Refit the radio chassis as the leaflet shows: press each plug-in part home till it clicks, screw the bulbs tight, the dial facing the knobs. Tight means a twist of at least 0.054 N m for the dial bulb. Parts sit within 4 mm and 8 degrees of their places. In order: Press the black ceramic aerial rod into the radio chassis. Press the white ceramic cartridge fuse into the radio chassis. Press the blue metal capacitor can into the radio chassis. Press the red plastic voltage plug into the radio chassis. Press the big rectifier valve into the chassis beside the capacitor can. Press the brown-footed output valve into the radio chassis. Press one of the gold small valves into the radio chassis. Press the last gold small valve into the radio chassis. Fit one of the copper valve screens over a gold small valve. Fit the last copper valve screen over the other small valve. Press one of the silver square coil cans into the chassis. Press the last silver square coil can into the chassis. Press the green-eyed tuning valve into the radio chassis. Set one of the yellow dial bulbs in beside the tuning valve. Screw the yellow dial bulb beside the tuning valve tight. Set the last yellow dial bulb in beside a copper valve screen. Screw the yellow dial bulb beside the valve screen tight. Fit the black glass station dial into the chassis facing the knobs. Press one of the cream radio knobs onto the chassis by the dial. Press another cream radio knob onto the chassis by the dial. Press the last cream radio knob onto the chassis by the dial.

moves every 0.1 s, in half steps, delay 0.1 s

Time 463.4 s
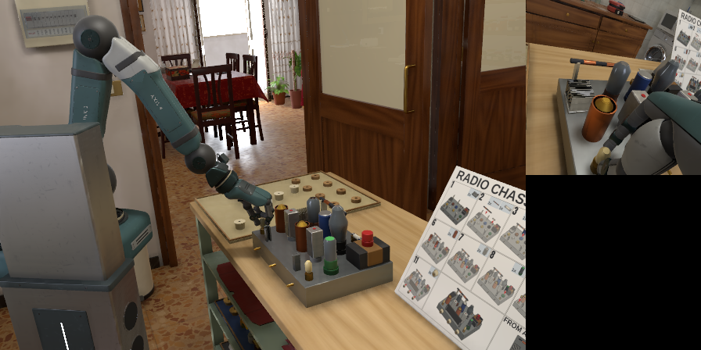C519 R492629543512594532593501462006t514531625i516560625m506545569e409507532

Rt493499500i507501500
Rt489503500i511497500
Rt488506500i510494500
Rt495507500i505493500
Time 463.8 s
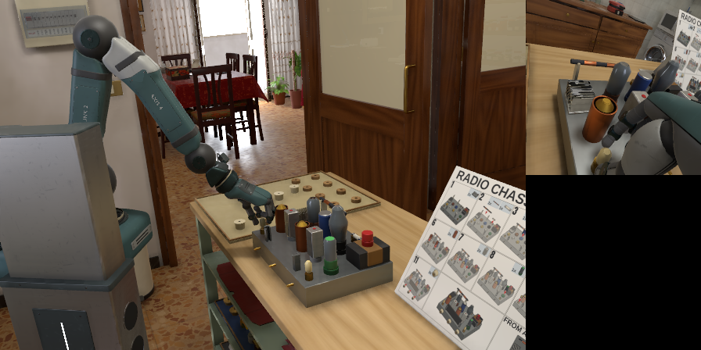C519 R492629543512594532593501462007t507530625i525560626m506545569e409507532

Rt502509499i499492498
Rt508510498i495490497
Rt508510498i494490497
R500498500t508505499i495493498
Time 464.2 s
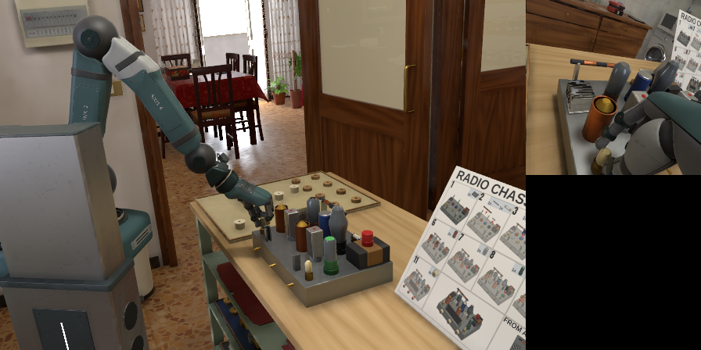C519 R492629543512594532593501462000t505537624i526553625m506545569e409507532

Rt509505499
Ri496493497
Rt510506498
Rt511507498i496493496
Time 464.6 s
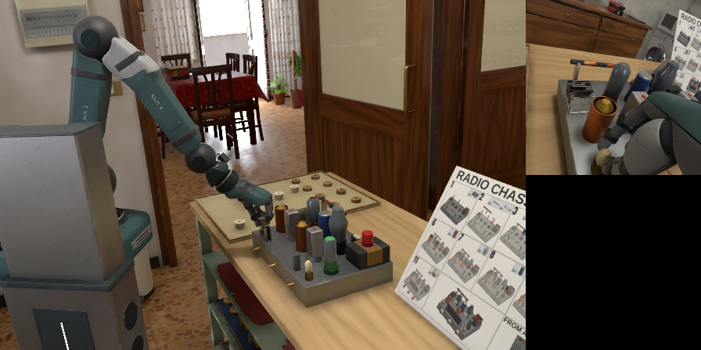C519 R492629543512594532593501462000t506536624i522554626m506545569e409507532

Ri496492496
Rt512507498
Rt512508498
Ri500491497
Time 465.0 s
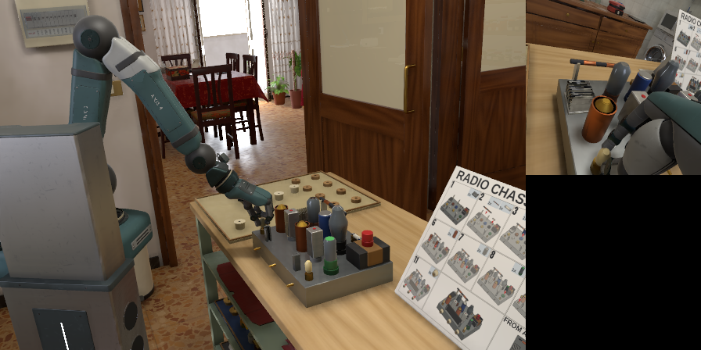C519 R492629542512594532593501462000t508536623i517556625m506545569e409507532

Rt508495501i499503500
Rt508492501i499506500
Rt506493501i500505500
Rt497498500i505502500
Rt490502500i509499500
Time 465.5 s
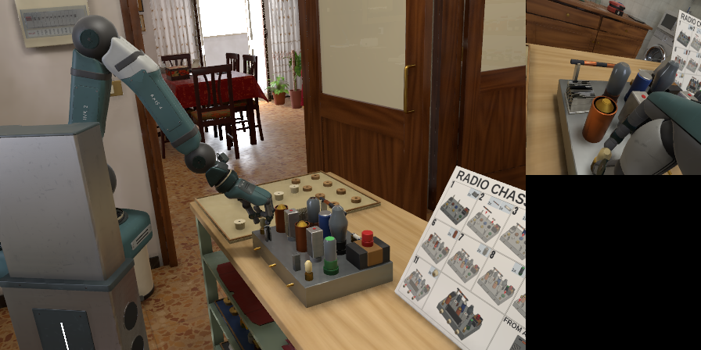C519 R492629543512594532593501462009t515528625i516561625m506545569e409507532

Rt488505500i511495500
Rt492507500i508494500
Rt499508499i501493499
Rt506510499i496490498
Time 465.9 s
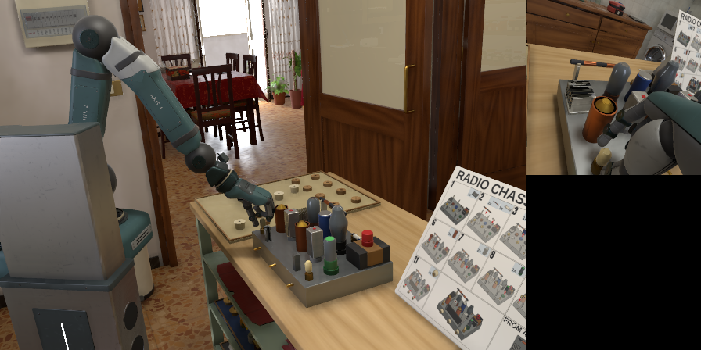C519 R492629543512594532593501462002t503534625i528556626m506545569e409507532

Rt509510499i494489497
Rt509506500i496493498
Rt509505499i496493497
Ri496493497
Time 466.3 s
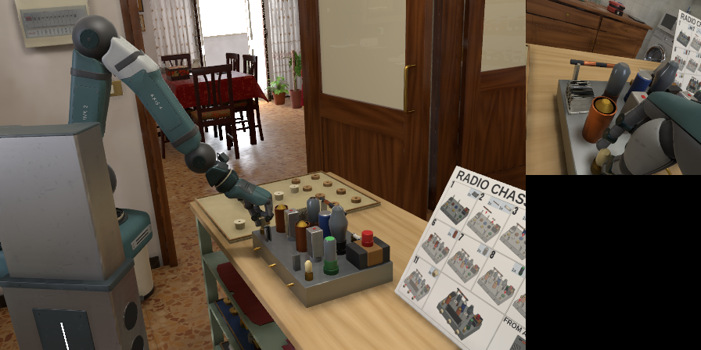C519 R492629543512594532593501462000t506537625i525554626m506545569e409507532

Rt510506498
Ri496493496
Rt511507498i496492496
Rt512507498i496492497
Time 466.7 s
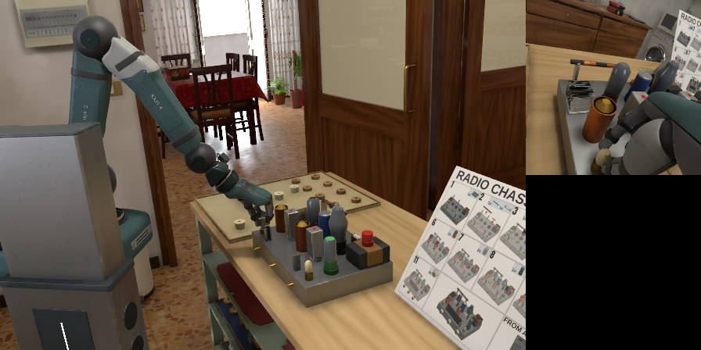C519 R492629543512594532593501462000t506536624i520556625m506545569e409507532

Ri497491497
hold
Rt508505498i500492497
Rt508499500i500499499
Rt508493501i499505500
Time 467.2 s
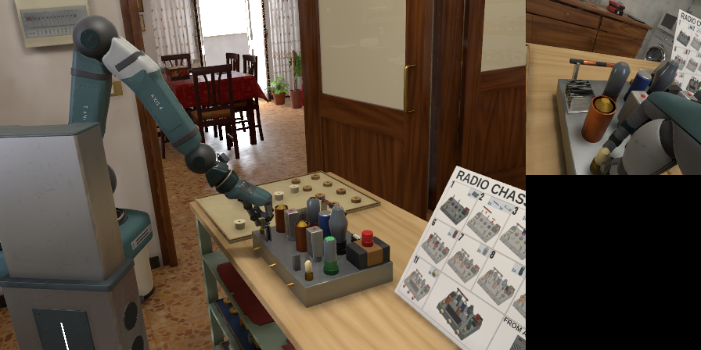C519 R492629542512594531593501462000t508536623i516556626m506545569e409507532

Rt508492501i499506500
hold
Rt501498500i500502500
Rt499499500
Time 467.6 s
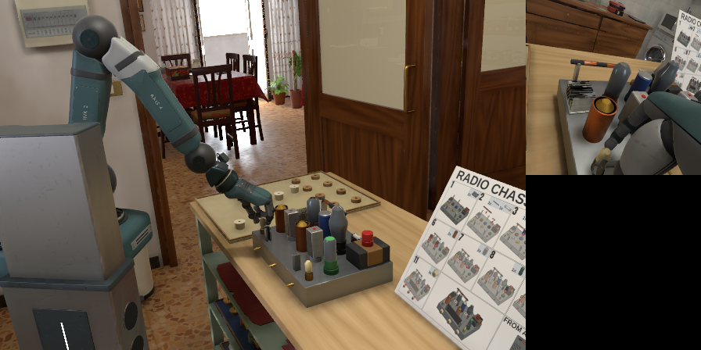C519 R492629543512594532593501462010t516528624i515562626m506545569e409507532

Rt500501500
Rt500501500i500501500m500500501
Rt500502500i500502500m500499504
hold
Rt500499500i500504500m500499503
R500502500
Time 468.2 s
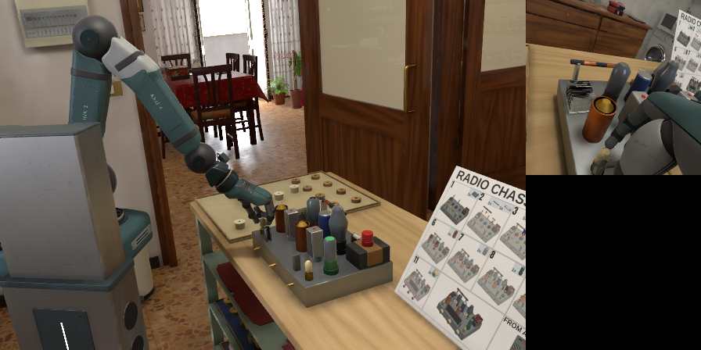C519 R492629543512594532593501462009t515529624i516563625m506544573e409507532

Rm500500501
R500502500
hold
R501502502
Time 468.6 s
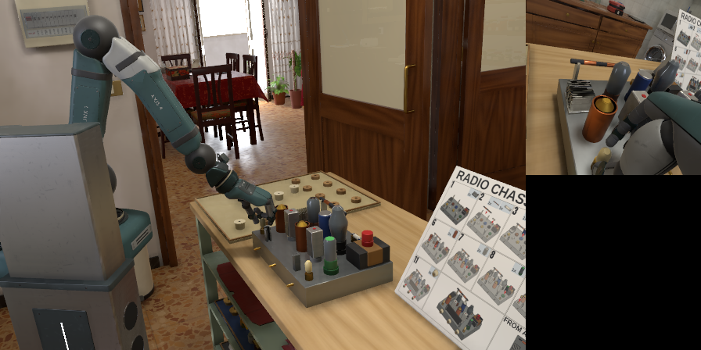C519 R492629543512594532593501462012t515528624i516566625m506544574e409507532

hold
hold
R500502500
hold
